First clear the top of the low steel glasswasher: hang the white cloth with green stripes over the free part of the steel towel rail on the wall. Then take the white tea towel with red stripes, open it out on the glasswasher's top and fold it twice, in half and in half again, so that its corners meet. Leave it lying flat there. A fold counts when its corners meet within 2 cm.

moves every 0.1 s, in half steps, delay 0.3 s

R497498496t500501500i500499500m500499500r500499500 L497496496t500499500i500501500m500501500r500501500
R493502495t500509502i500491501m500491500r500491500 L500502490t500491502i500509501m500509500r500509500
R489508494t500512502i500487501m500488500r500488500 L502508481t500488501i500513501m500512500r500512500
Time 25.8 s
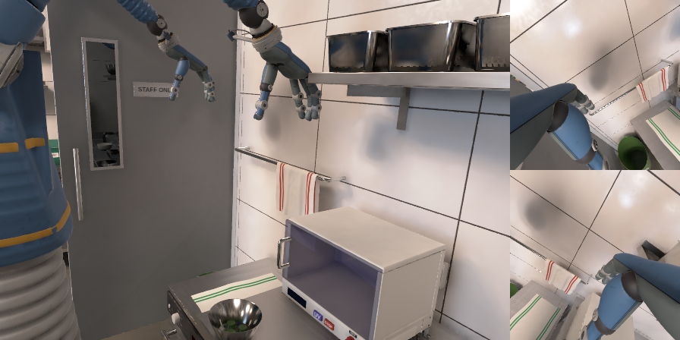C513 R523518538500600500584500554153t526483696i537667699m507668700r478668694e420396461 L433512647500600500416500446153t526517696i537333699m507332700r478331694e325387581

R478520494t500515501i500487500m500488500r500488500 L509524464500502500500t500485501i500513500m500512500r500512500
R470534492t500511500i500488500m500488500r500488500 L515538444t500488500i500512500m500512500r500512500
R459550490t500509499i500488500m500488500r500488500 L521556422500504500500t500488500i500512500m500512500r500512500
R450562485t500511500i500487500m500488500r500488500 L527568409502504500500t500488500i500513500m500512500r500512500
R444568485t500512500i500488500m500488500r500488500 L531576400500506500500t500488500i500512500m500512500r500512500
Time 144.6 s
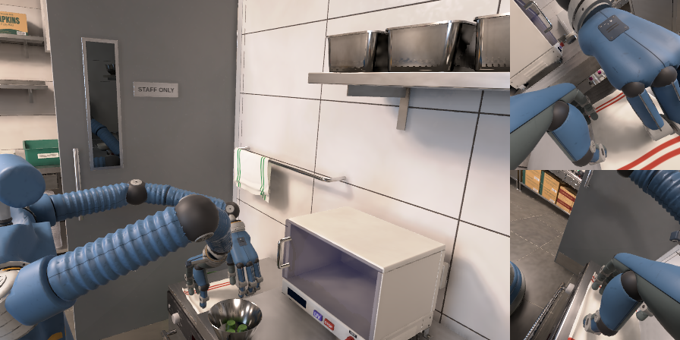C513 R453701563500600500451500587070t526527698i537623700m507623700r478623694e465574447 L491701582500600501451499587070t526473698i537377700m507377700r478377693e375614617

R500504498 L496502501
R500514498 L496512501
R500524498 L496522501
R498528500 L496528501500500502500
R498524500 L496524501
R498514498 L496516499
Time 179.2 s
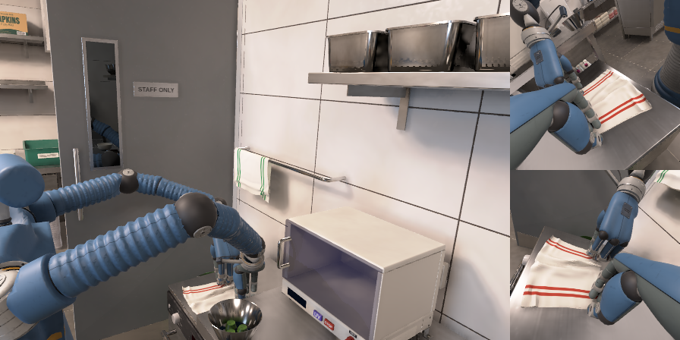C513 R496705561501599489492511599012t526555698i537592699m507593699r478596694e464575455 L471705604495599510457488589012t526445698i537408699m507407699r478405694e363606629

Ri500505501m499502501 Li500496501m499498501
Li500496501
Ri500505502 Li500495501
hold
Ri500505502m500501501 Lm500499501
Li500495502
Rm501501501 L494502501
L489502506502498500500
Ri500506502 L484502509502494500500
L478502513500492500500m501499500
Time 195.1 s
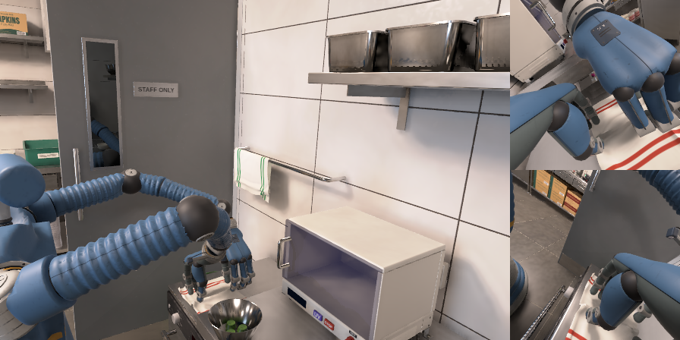C513 R450701567501600499445501583036t526543698i537605700m507606700r478607694e465576452 L484701588499600501445498583037t526457698i537394699m507394699r478394694e368605624

R500522498 L498520498
R498514498 L498514498
R500510498500500500500i500502500 L496512499t501499500
R500508498t501501500 L496510501
R500506498 L496508501i500499501m500499501
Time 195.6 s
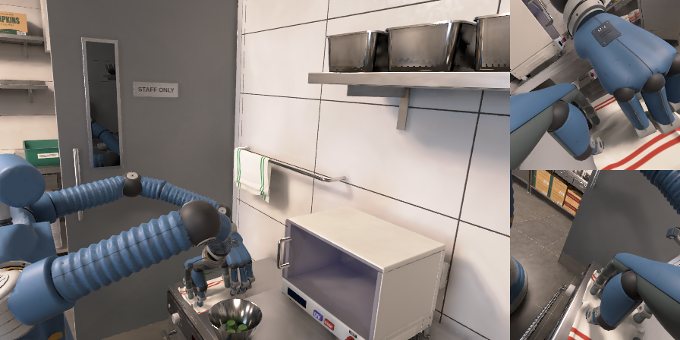C513 R450706567500600500445500583036t526543698i537604700m507606699r478607694e467580453 L484706588499600500445499583036t526457698i537395699m507395699r478394694e368608624

R500504498 L496506501
Ri500502501 L496506499
L496506499
R497504496
hold
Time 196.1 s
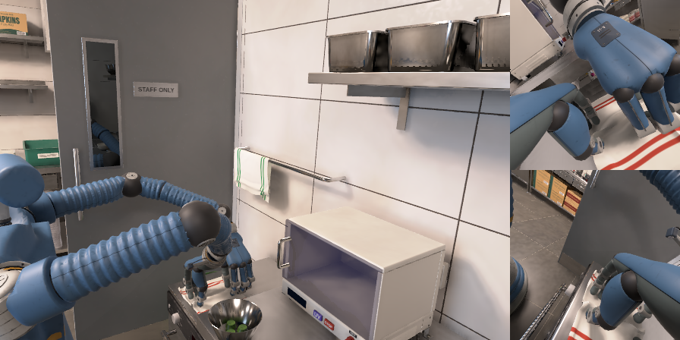C513 R451706567500600500445500583036t526544698i537605699m507606699r478607694e467580453 L484706588500600500445500583036t526456698i537395700m507395699r478394694e368608624

Ri499503500 Lm500498501
Li499499501
Rt500504500i500497500m500496500r500496500 Lt500496500i500504500m500504500r500504500
Rt500505500m500495500r500495500 Li500506500m500505500r500505500
R498502498m500495500r500495500 L496504499t500496500i500507500m500505500r500505500
Rt500504500i500496500m500495500r500495500 Lt500496500i500506500m500505500r500505500
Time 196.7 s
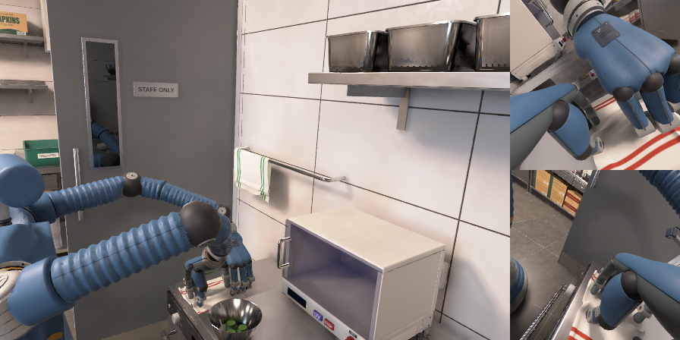C513 R451706567500600500445500583034t526545698i536606699m507605700r478606694e467580453 L484705588500600500445500583034t527455698i537396700m507395700r478395694e368608624

Rt500504500i500496500m500495500r500495500 Li500506500m500505500r500505500
R499504496t500504500i500496500m500495500r500495500 Lt500496500i500506500m500505500r500505500
Rt500504500i500496500m500495500r500495500 Lt500496500i500506500m500505500r500505500
R499502496t500504500i500496500m500495500r500495500 Lt500496500i500506500m500505500r500505500
Rt500504500i500496500m500495500r500495500 Lt500496500i500506500m500505500r500505500
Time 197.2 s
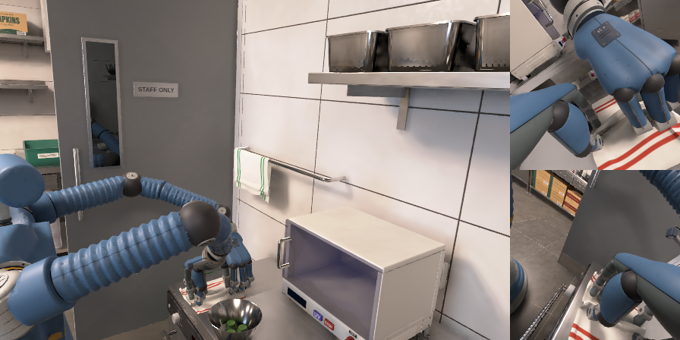C513 R450706567500600500445500583020t526551698i537598699m507596700r478597694e467580453 L484705588499600500445500583018t527449698i537406700m507404699r478403694e368607624

Rt500504500i500496500m500495500r500495500 Lt500496500i500506500m500505500r500505500
R498504498t500504500i500496500m500495500r500495500 L496506501t500495500i500506500m500505500r500505500
Rt500505500i500496500m500495500r500494500 Lt500495500i500507499m500505500r500505500
Rt500505500i500496500m500495500r500494500 L496504501t500493500i500501499m500505500r500505500
Rt500505500i500496500m500495500r500494500 Lt500498499i500501499m500505500r500505500
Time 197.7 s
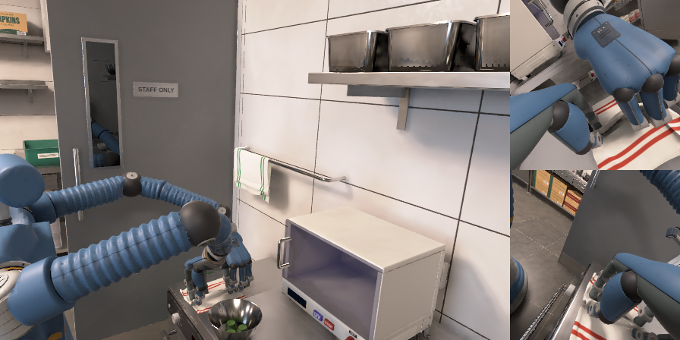C513 R451706567500600500445500583007t526557698i537592699m507588700r478589694e467579453 L484705588499600500445500583005t526445698i537415701m507412699r478411694e368607624

R500502498t500506500i500496500m500494500 Lt501495499i500504499m500501500r500505500
Rt501501499i500495500 Lt501485495i499511497m500502498
R499504496i500495500 Lt503473491i499517494m501505496
Rt501500499i500494500m500499499r500499500 Lt503467488i499520492m501507496
Rt501507499i500497499m500498499
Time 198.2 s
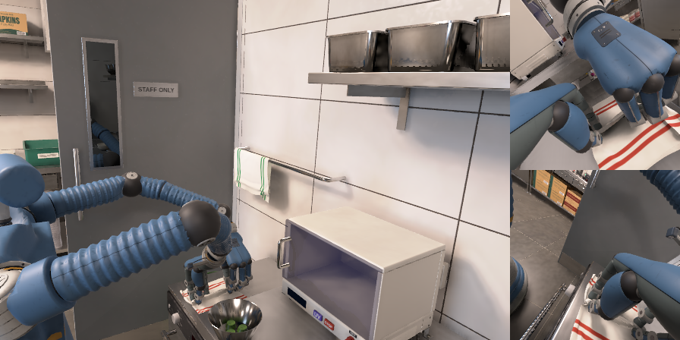C513 R451705567500600500445500583000t526561699i537586700m507582700r478582694e467579453 L484705588499600500445499583000t526442698i537417700m507417699r478419694e368607624

R497502496t502519494i500492496m500495497
Rt504530490i499486494m501491496
R497504496t504533487i499483492m501490495
Rt504532488
hold
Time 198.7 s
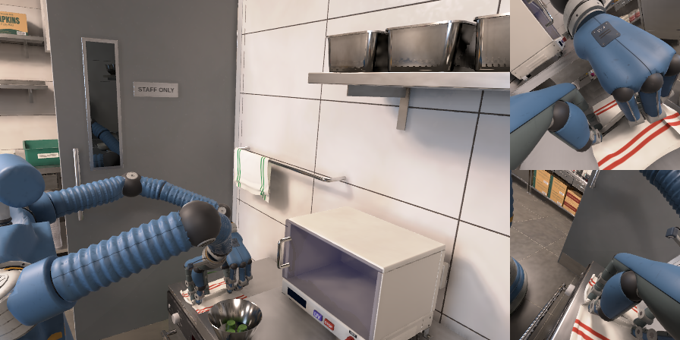C513 R451705567500600500445500583000t526562698i537584700m507581700r478581694e467580453 L484705588499600500445499583000t527440698i538417701m508419698r478419694e368607624

Ri499482493 L498506498
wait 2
R497496496 L496498499
R497488496 L496490499
R498476498 L496476499
R496464499 L498464498i497521492m500506498
R496462499 L498460498t503469488
R496470499 L498468498
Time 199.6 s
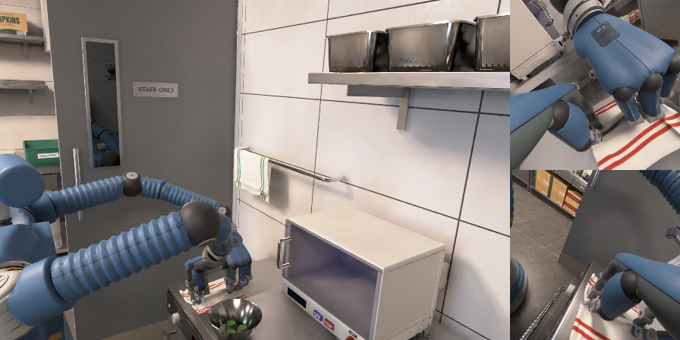C513 R451705567500600500445500583000t526563698i537585700m507581700r478581694e466579452 L484705588499600500445499583000t527440698i538417701m508419698r478419694e368607624

R498484498 Lt504468488i499522491
hold
R498496498
hold
hold
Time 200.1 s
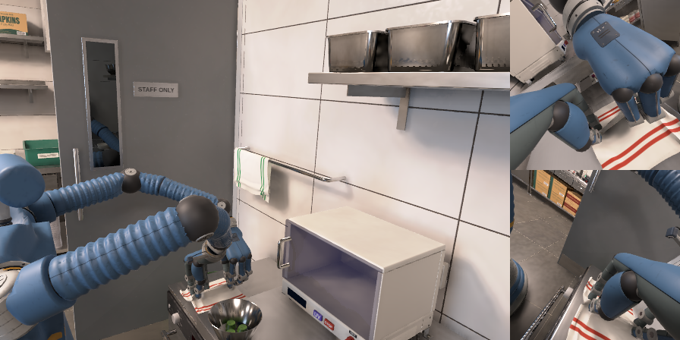C513 R451699567500600500445500583000t526563698i537585700m507581700r478581694e465575451 L484699588499600501445499583000t526440698i536417701m507420698r478419694e367603624

hold
R499490496 L500488498500500498500
R501482494 L501480496498500498500
R504466491498500498500 L505462493497500496500
R507452486 L508450490495500495500
R511438484497500496500 L514436487495500495500
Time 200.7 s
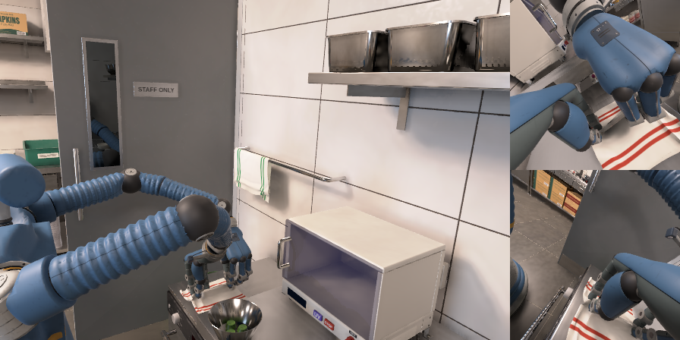C513 R451698567500600500445501583000t526563698i537585700m507581700r478581694e465575450 L484698588500600500445500583000t526440698i536416701m507420698r478419694e367603624

R515430481497500496500 L515430483493500493500
R520430476495500497500 L522428477493500493500
R525432473 L526430476493500493500
R533436469494500499500 L533434473493500495500
R536440466493500497500 L536438468493500495500
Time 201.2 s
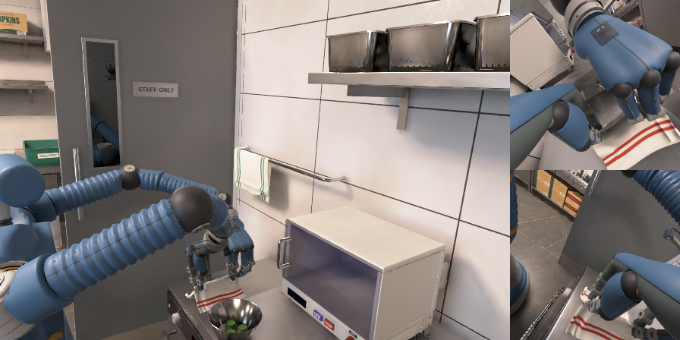C513 R454685563503600498444503583000t526563698i537585700m507581700r478581694e462567446 L487685584504600495445506583000t526440698i536416701m507420698r478419694e366599624

R538440466493500497500 L540440466493500495500
R538442466493500497500 L540442466493500493500
R536446468493500497500 L537446470493500493500
R531454473 L531454473e533524463
R522466479495502497500 L523466481495498497500e532522467
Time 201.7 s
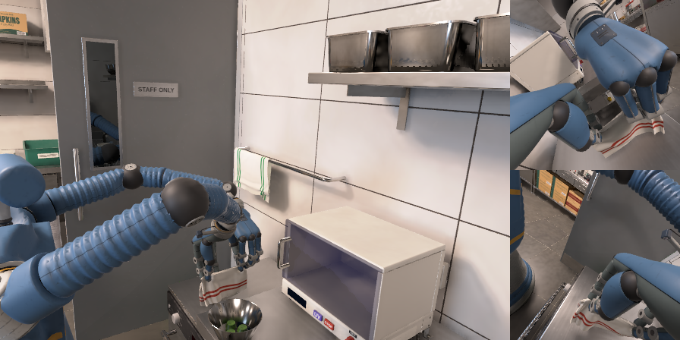C513 R463671556504600495444507583000t526563698i537585700m507581700r478581694e460561438 L496671577507599489445513583000t526440698i536416701m507420698r478419694e372597617

R513476485 L514476487497498496500m501506497
L505486495
R500492498498500498500
hold
hold
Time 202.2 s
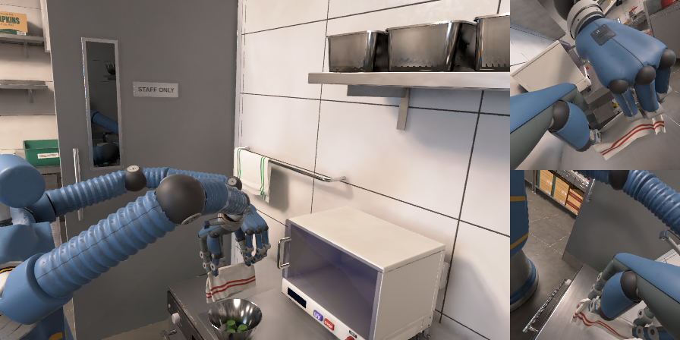C513 R468664551505600493445509583000t526563698i537585700m507581700r478581694e458558435 L502664572509599486445517582000t526439698i536416701m508420698r478419694e375597613

hold
hold
hold
hold
hold
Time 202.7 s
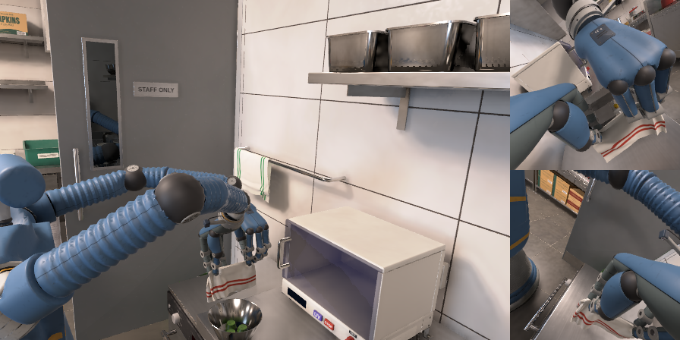C513 R469664551505600492445510583000t526563698i537585700m507581700r478581694e458558436 L502664572510598486445517582000t526440698i536416701m508420698r478419694e375597613

hold
hold
hold
hold
hold
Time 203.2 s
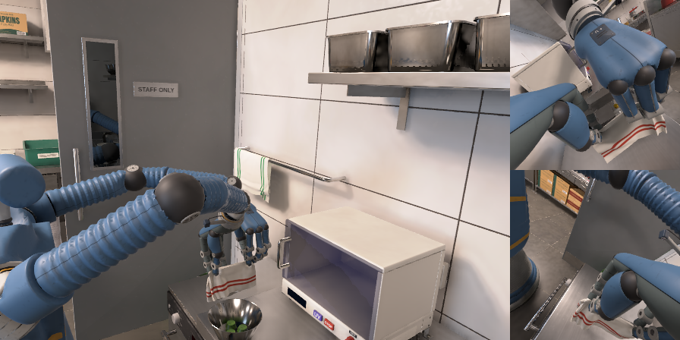C513 R469664551506600492445510583000t526563698i537585700m507581700r478581694e458558436 L502664572510598486445517582000t526440698i536416701m508420698r478419694e375597613

hold
hold
hold
hold
hold
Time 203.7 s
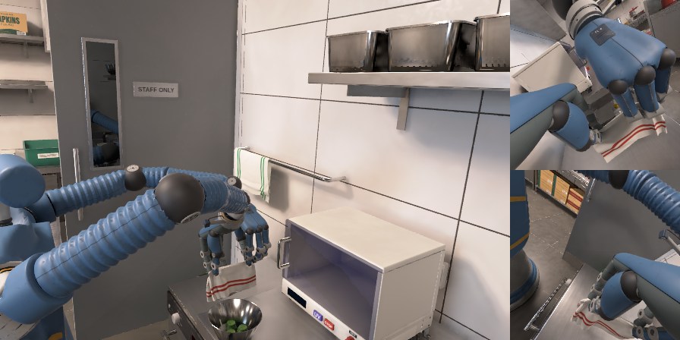C513 R469664551506600492445510583000t526563698i537585700m507581700r478581694e458558436 L502664572510598486445517582000t526440698i536416701m508420698r478419694e375597613

hold
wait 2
R495508503 L495506505
R490520510498500498500 L490518510498500498500
R484538520495500497500 L484538520495502497500
R477552529495500495500 L477552529493502495500
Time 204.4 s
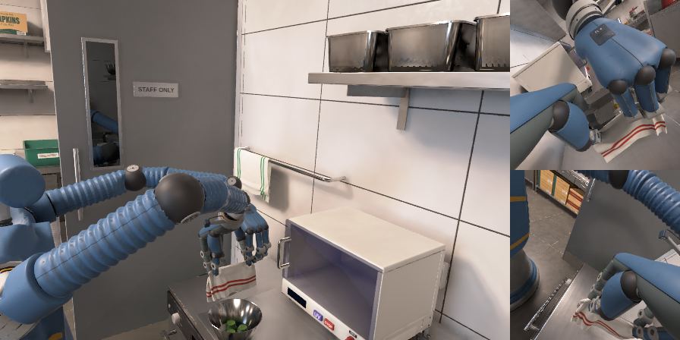C513 R469664551506600492445510583000t526563698i537585700m507581700r478581694e458558436 L502664572510598486445517582000t526440698i536416701m508420698r478419694e375597613

R471558538495502495500 L471558540491500494500
R468556543495502495500 L466556545489500494500
R463546550495500495500 L463546552488500492500
R460538553495500495500 L460538557488500492500
R458536555495500495500 L459536559489500494500
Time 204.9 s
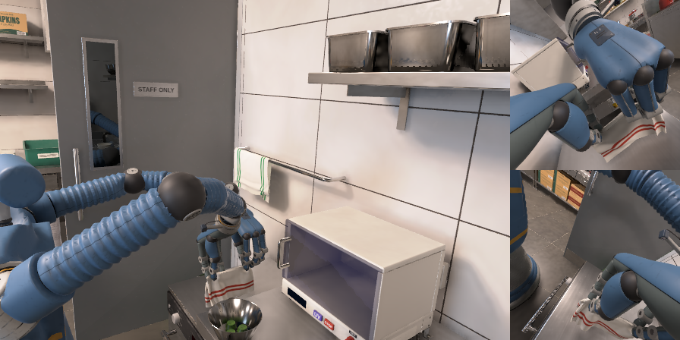C513 R465674556507599488445514583000t526563698i537585700m507581700r478581694e457560447 L498674578513597482446522581000t526439698i536416701m508420698r478419694e369605622

R458534555495500495500 L459536559489500494500
R458538555495500495500 L458540557491502494500
R458542555497500495500 L460544557491500494500
R460546553497500495500 L460546555489500494500
R460546553497500495500 L462546554489500494500e483574516
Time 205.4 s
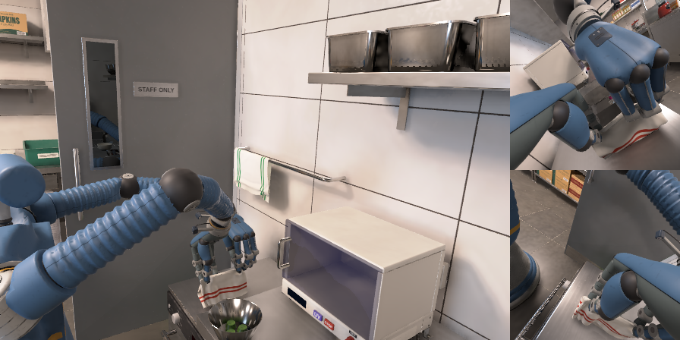C513 R457683568510598482446520581000t526563698i537585700m507581700r478581694e452562464 L490683590518594473448533579000t526439698i536416701m508420698r478419694e359614633

R461546551497500495500 L462546553489502494500e482572510
R461544551497500495500 L463546550491500494500
R464540546497500495500 L467542547491500496500
R465536542497500495500 L468538543491500496500
R469532537 L473532538493500495500
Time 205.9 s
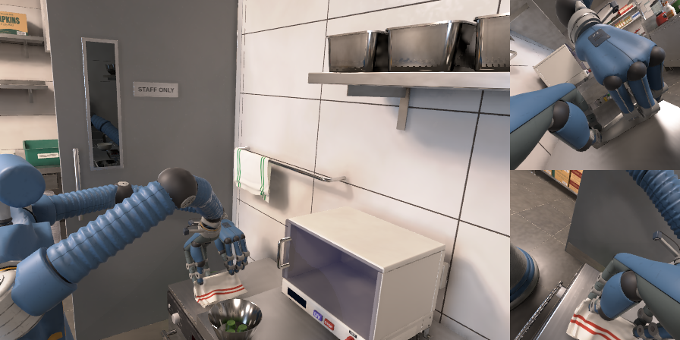C513 R449694580514596477446526580000t526563698i537585700m507581700r478581694e446567481 L482693602524591465450542576000t526439698i536416701m508420698r478419694e350627640

R472526534499500496500 L474528534493500495500
R479520527499500496500 L481520526
R483514518 L485512517
L493506507500500500500
hold
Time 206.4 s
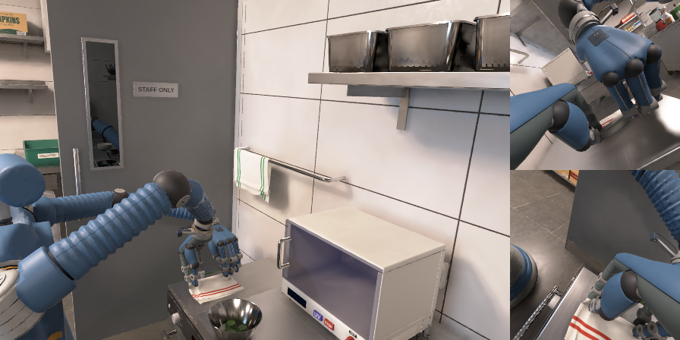C513 R443701590517595474447531579000t526563698i537585700m507581700r478581694e440572493 L476701611528587459452550572000t526439698i536416701m508420698r478419694e345635642

hold
hold
hold
Rt504527490i499485494m501493496r500502500 Lt503472490i499519493m500504498r500498500
Rt502510495i500498497m501505498r500510500 Lt502488495i500504497m500493499r499489500
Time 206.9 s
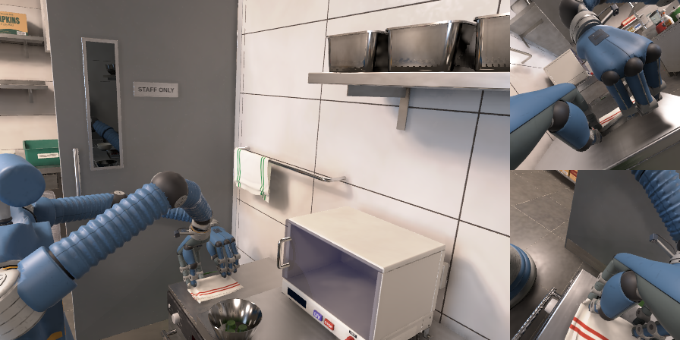C513 R442703592518595474447531579000t526563698i537585700m507581700r478581694e439572494 L475703613528586458452550572000t526439698i536416701m508420698r478419694e345636642

Rt501491499i500516501m500519501r500514499 L499494496t501507499i500490499m500486500r500486500
Rt501484501i500517501m500519501r500519500 Lt500514500i500483500m500485500r500481500
R498498498t501480502i500516500m500516500r500512500 Lt500518502i500480501m499484502r500488500
Rt500490501i500506499m500506499r500508500 Lt500510501i500489499r500492500
Ri500501499 L497498496i500498499m500495501
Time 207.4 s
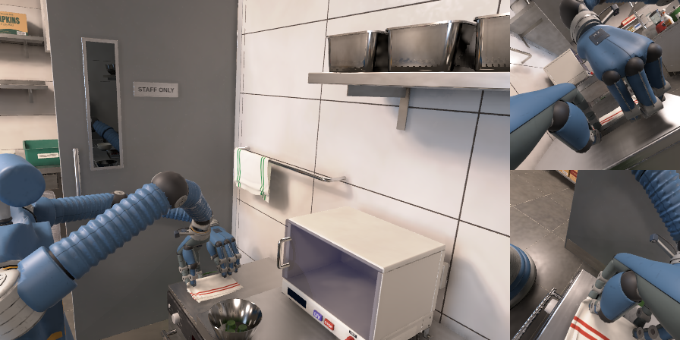C513 R441703592517595474447531579015t527556697i537598700m507597700r478596693e439572494 L475703614528586458452550572012t527444697i537407700m508407698r478404694e345635642

Rt500501500i500499500
Lt500503501
L497498496
R498494498 L497496496t500504501
L497494496
R498492498 Lt500504501
R498492498 L498492498500500502500
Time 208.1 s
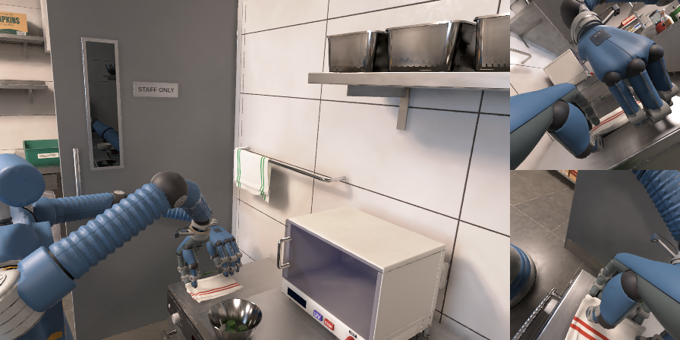C513 R441703592518595474447531579030t527547698i537603699m507603699r478604694e439572495 L475702613528586458452550572029t526452698i537397700m507397700r478396694e345635642

R496492501502500502500 L494492501
R491490508 L491490506503500504500
R487486515503500504500 L486486513505500503500t500499500
R482480522505500503500 L484476520507500505500
R482466522507500505500t500491500i500509500m500509500r500509500 L484462522511500506500t500506499i500492500m500492500r500492500
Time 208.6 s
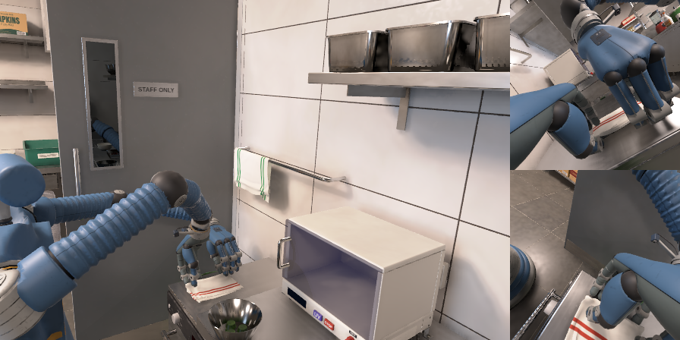C513 R440702593517595475447530579030t527547698i537603699m507603699r478604694e439572494 L474702615527587459451549573032t526455699i537397700m507397700r478396694e345634642

R487446515509500504500t500490500i500510500r500510500 L487442515514500509500t500509500i500490500m500490500r500490500
R495422505511500506500 L495420503518500511500t500507500
R504400491512500508500 L502396489521502514500
R512386477514500509500 L512382477524502516500e538414474
R520380465513502512500 L521376463524502516500e549408462
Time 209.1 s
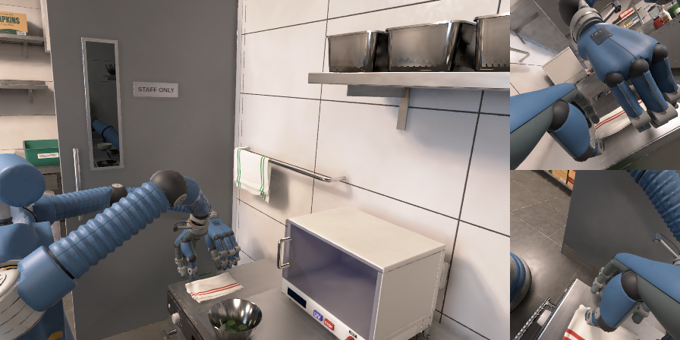C513 R437693597514597480446525581048t527538698i537612699m507612699r478613694e439569492 L471693619522591466449540576048t526462698i537388700m507388700r478387694e343624644

R524388458513502512500 L526384456522500516500e554414453
R528402456510500510500 L527398454521500512500e559424449
R527422460508500509500 L524420458516500511500
R520446469 L518444468511500506500
R511466482501500504500 L510466480507500503500
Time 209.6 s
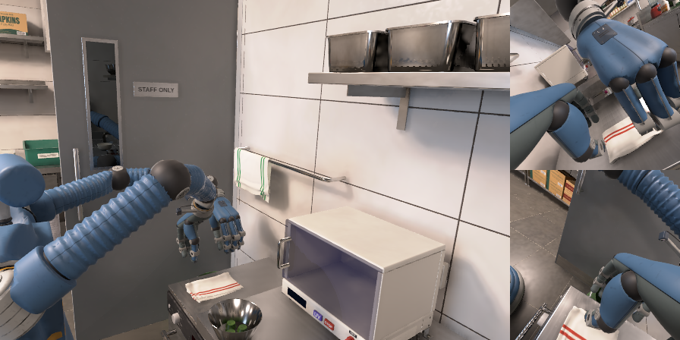C513 R441668591508599491445512583049t527537698i537613699m507612699r478614694e445559474 L475668613511598483446520582049t526463698i537387700m507387700r478386694e350601638

R504484491
hold
hold
hold
L499496496500500500500
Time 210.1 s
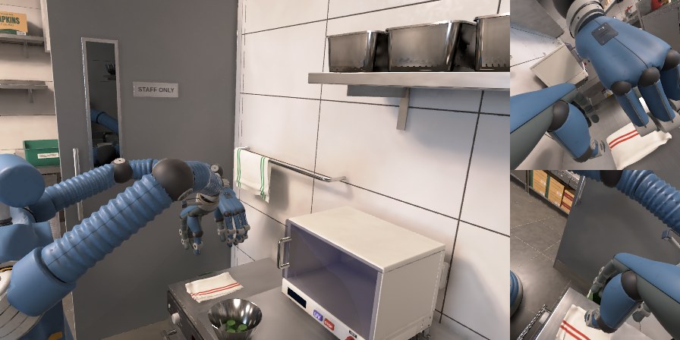C513 R444661588505600493445508583049t527537698i537613699m507612699r478614694e448557467 L477661609507599489445514583049t526463698i537387700m507387700r478386694e354595633

hold
R499498494
L497496496
hold
hold
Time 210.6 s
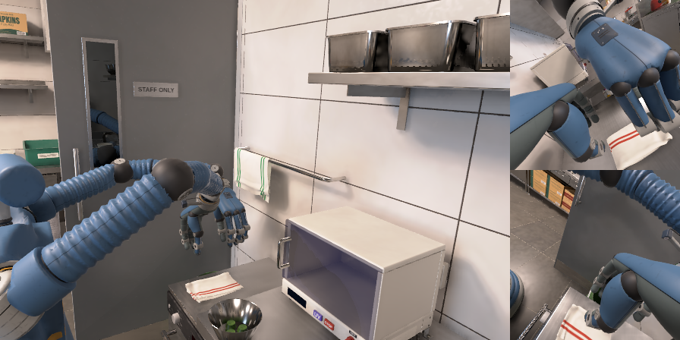C513 R444661588505600493445509583049t527537698i537613699m507612699r478614694e447557467 L478661609507599488445514583049t526463698i537387700m507387700r478386694e354595633

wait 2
R507506495505500503500
R515518493509500506500
R530538488516502511500
R542556487524502516500
R554574483531502520500
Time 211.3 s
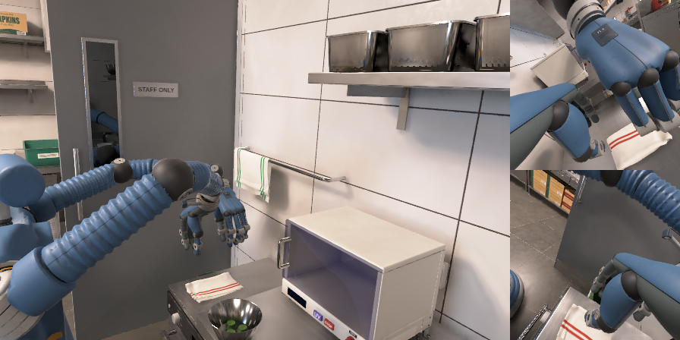C513 R444662587504600494445507583049t527537698i537613699m507612699r478614694e450558466 L477661609508599488445514583049t526463698i537387700m507387700r478386694e354595633

R562588484536500526500
R570596482538502527500
R570598482538502527500e577686434
R564590483535502524500e551664451
R552576486533502520500e534646467
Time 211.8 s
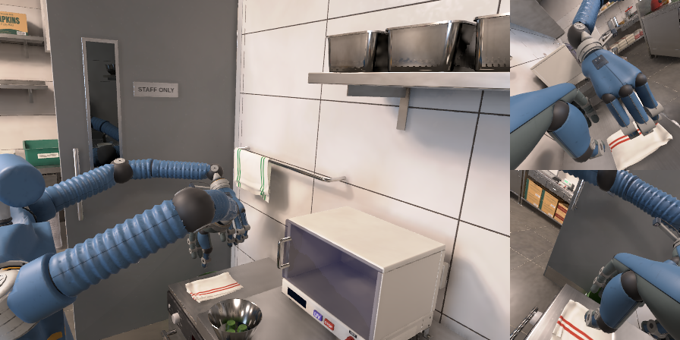C513 R454677586491599515446483582050t527537698i537613699m507612699r478614694e469584450 L478661609508599488445514583049t526463698i537387700m507387700r478386694e354595634

R539558490524502516500 L496496499
R527540493516504511500
hold
R504506497
hold
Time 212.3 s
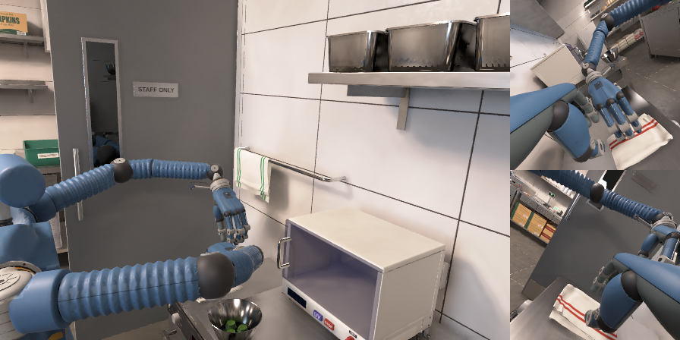C513 R466695585475589538451455575050t527537698i537613699m507612699r478614694e477613440 L478661609508599489445514583049t526463698i537387700m507387700r478386694e353595634

L498496498
hold
hold
hold
R498496500
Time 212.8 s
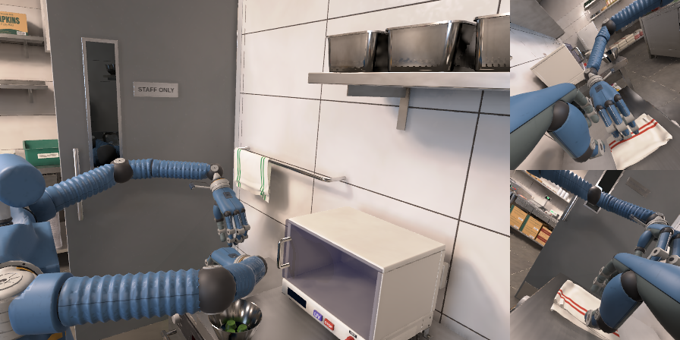C513 R467697584475588540453452574050t527537698i537613699m507612699r478614694e477615439 L478661609508599488445514583049t526463698i537387700m507387700r478386694e354595634

hold
hold
hold
L497496495500496500500
R498498500 L495492493500490502500
R498498500498500498500 L492488489503482504500
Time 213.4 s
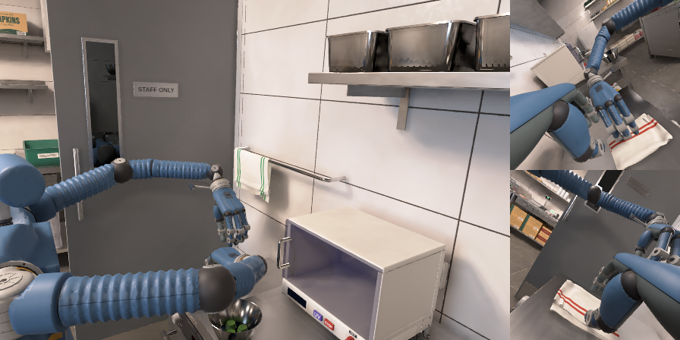C513 R467697585475588540453453575050t527537698i537613699m507612699r478614694e477615440 L478661609507599488445514583049t526463698i537387700m507387700r478386694e354595634

R498498500495498497500 L491484485505474503500
R498498498493498495500 L488480482505466505500
R500498498493500493500 L487476478505460505500
R500498500493500493500 L487474478505458505500
R500498500493500495500 L487474476505458505500
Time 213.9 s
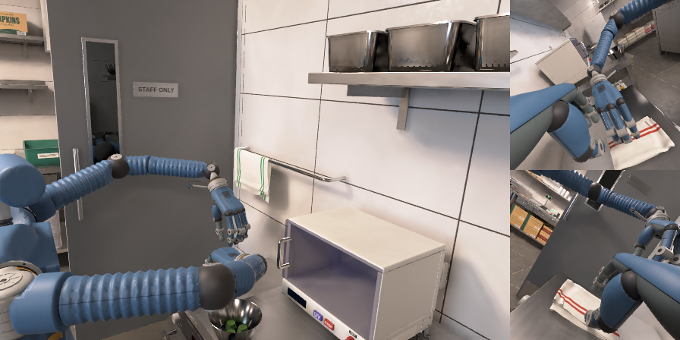C513 R467697585475589538452455575050t527537698i537613699m507612699r478614694e477613441 L476659607506599492433510573049t526463698i537387700m507387700r478386694e348588635

R500500500493500495500 L487474476505458505500
R500500500493500495500 L487474476505456505500
R500500500493500493500 L484476473505458505500e489422455
R500500498493500493500 L480480469505458503500
R500498500495500495500 L471486465505458503500
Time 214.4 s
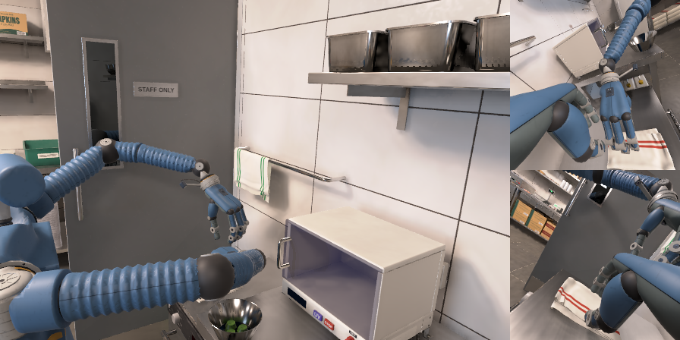C513 R468698585479592532450461578050t527537698i537613699m507612699r478614694e476609445 L474655603502600497411503546049t526463698i537387700m507387700r478386694e339569631

R498498500495500495500 L461490459504458501500
L450494453504458501500
R496500499495500497500 L443500448502458500500
R498500500495500497500 L438502445502458500500
R496500501495500495500 L438504445502458502500
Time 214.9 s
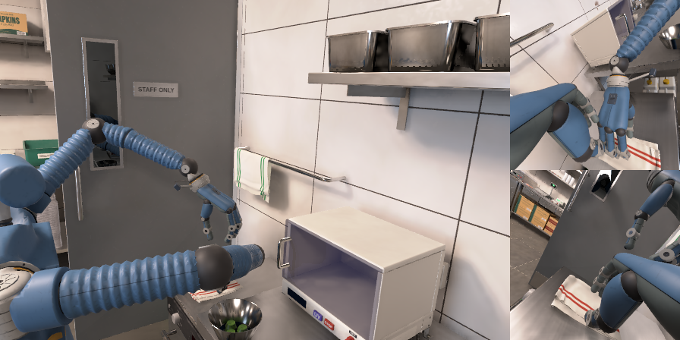C513 R468699585482594528449467579050t527537698i537613699m507612699r478614694e475605448 L467652595501600499401501512049t526463698i537387700m507387700r478386694e333544614

R498500500 L436504445503456504500
R496500501497502496500 L438504445503456504500
R498500500497502496500 L438508445504458501500
R496500501495500497500 L440514447504460501500
R498500500497500496500 L443532450504466501500
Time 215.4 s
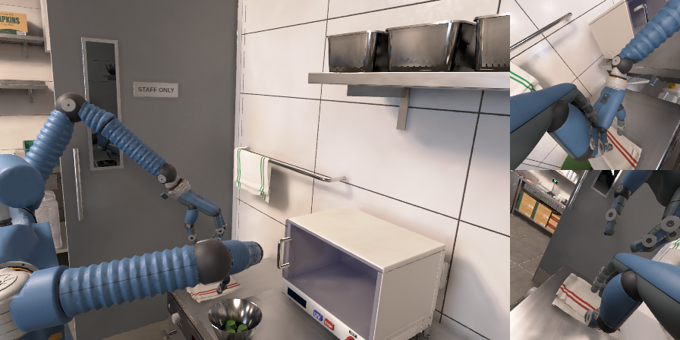C513 R468699585484596525448470580050t527537698i537613699m507612699r478614694e474603450 L453653583504600499403503477049t526463698i537387700m507387700r478386694e331521571

R498500500497500496500 L448546455502472502500
L463546469503482504500
L478532484
L489518494500498502500
L491514496
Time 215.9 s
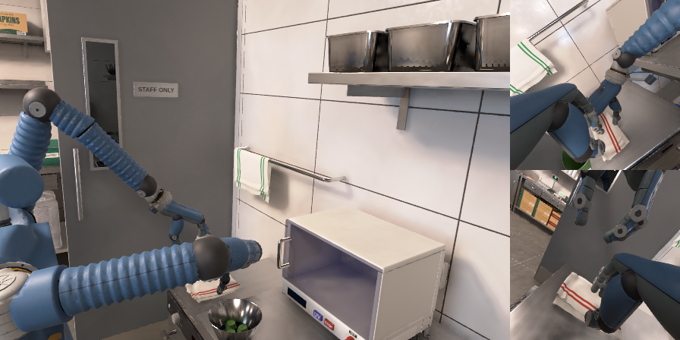C513 R468700585485596522448473581050t527537698i537613699m507612699r478614694e473601452 L442660573506600502412506452049t526463698i537387700m507387700r478386694e334521528

R496496501 L491514494500500500500
L490514492
L490514492
L492514491500498500500
L493514493e521508504
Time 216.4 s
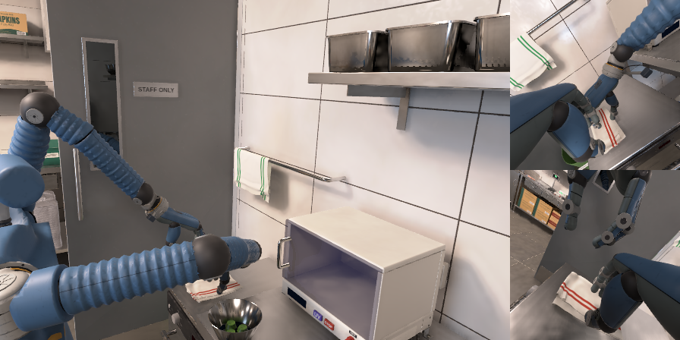C513 R468700585486596522448474581050t527537698i537613699m507612699r478614694e473601452 L440665572505600503413506451049t526463698i537387700m507387700r478386694e336523523

L493514495e520506510
L491514496500498498500e520504518
L489516496e520506518
L489516496502498498500e520506516
L481544487502498498500e535514522
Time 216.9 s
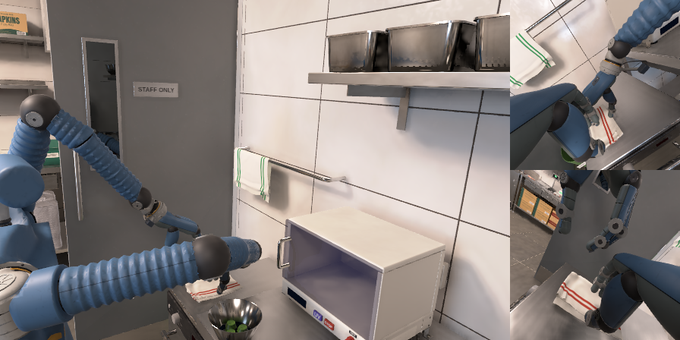C513 R468700585486596522448473581050t527537698i537613699m507612699r478614694e473601452 L439668570505600503414506450049t526463698i537387700m507387700r478386694e338524522

L471580479503496495500e556524534
L464602473503496495500e571532549
L464598474503494495500e576536562
L474572481502496498500e563530569
L479550486500498498500e550524566
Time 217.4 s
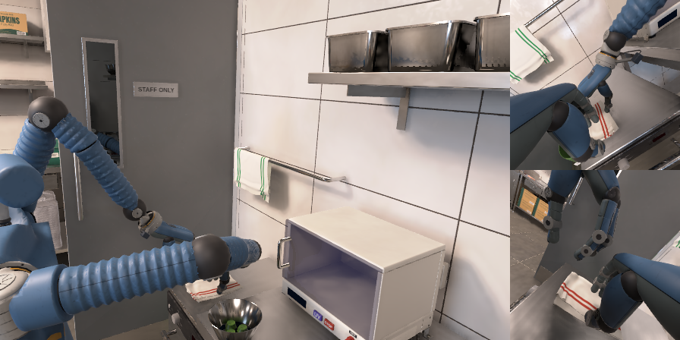C513 R468700585486596522448473581050t527537698i537613699m507612699r478614694e473601452 L435681567509599505415510448049t526463698i537387700m507387700r478386694e345527526

L488526492e533516551
Le518510529
L498500498498500502500e509506516
hold
hold
